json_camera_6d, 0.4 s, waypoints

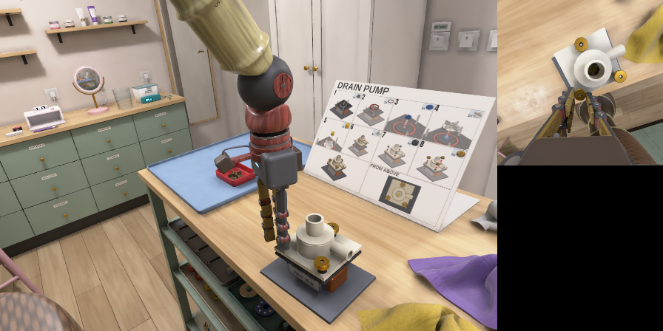R 56 128 589, 12 90 42, 29 37 -88, 24. Camera 466, -11 -90 -42
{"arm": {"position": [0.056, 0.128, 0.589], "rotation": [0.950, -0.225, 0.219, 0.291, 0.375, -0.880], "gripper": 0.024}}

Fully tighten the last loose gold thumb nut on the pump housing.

{"arm": {"position": [0.056, 0.126, 0.592], "rotation": [0.978, -0.021, -0.206, -0.176, 0.440, -0.881], "gripper": 0.010}}
